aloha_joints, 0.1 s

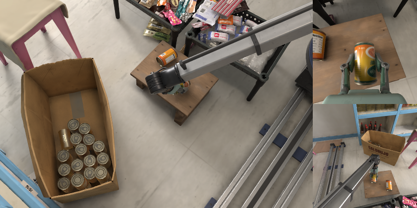R joints -53 65 260 260 -15 -101 158, 548 578 177, -14 -61 -78, -97 23 0, 52. Torso joints 275. Base. Camera 235 1184 1484, 24 -33 -92, -77 -63 3
[-0.933, 1.140, 0.260, 0.260, -0.254, -1.765, 2.765, 0.54, 0.275, 0.000, 0.000, 0.000]

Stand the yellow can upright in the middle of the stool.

[-0.927, 1.157, 0.251, 0.251, -0.229, -1.712, 2.759, 0.44, 0.275, 0.000, 0.000, 0.000]
